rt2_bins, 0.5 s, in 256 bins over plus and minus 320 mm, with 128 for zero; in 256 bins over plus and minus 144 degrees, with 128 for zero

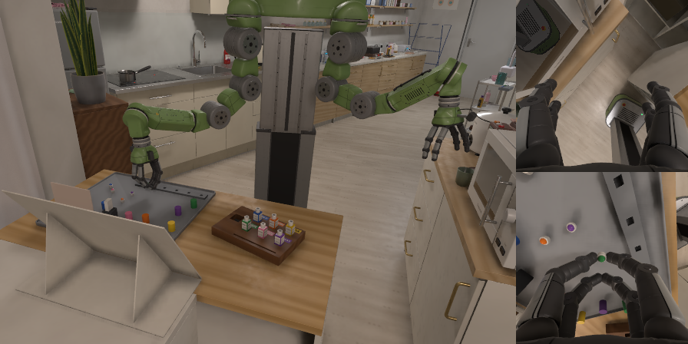R 373 -502 58, 8 11 -99, -77 63 1, 10, tips 19 -13 146, 18 13 146, -18 5 147, -18 -7 147. L 391 509 253, 15 15 -98, 46 -89 -6, 126, tips 18 74 147, 18 -74 147, -18 -74 147, -18 74 147. Base. Camera 1491 -75 672, -90 -3 -43, -5 100 4

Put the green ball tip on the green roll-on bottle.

0 133 137 147 128 128 128 255 128 128 128 128 128 128 128 128 128 128 128 128 128 128 128 128 128 128 0 128 128 128 128 128 128 128 128 128 128 128 128 128 128 128
